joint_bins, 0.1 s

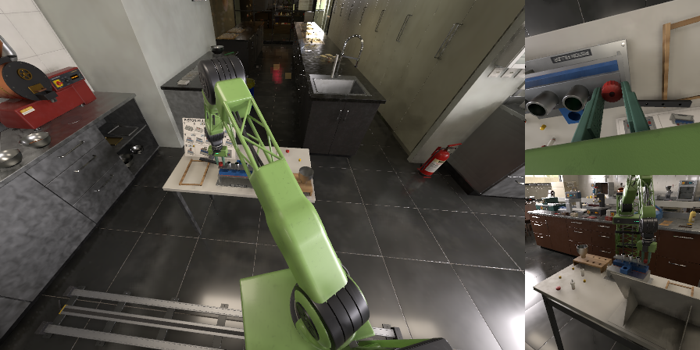R joints -18 56 90 1 34 -149, 908 283 151, 0 1 -100, 23 97 1, 29. Torso joints 816. Base. Camera 19 179 938, 68 -13 -72, -19 -98 0

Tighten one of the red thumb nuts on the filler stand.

128 128 128 127 128 161 40 128 128 128 128
